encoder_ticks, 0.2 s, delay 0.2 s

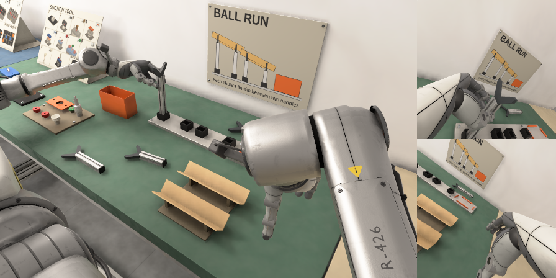R joints -10 91 38 128 -93 82 -144, 409 -386 981, 0 0 -100, 100 0 0, 104, tips 9 -10 133, 25 112 135, 7 113 135, -11 113 131. L joints 39 64 -32 91 -69 32 -147, 684 202 949, 7 -91 -42, -100 -6 -2, 14, tips 16 -36 133, 25 -65 135, 7 -65 135, -11 -47 60. Torso joints 565. Base. Camera 41 -498 1387, 65 49 -58, 61 -79 1
1935,3086,2483,3500,992,2978,414,104,9,-10,133,25,112,135,7,113,135,-11,113,131,2495,2771,1679,3084,1258,2415,381,14,16,-36,133,25,-65,135,7,-65,135,-11,-47,60,565,0,0,2048

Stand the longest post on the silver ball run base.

1935,3086,2484,3500,993,2979,414,104,9,-10,133,25,112,135,7,113,135,-11,113,131,2499,2773,1675,3086,1253,2418,389,15,16,-34,133,25,-66,135,7,-67,135,-11,-47,60,565,0,0,2048
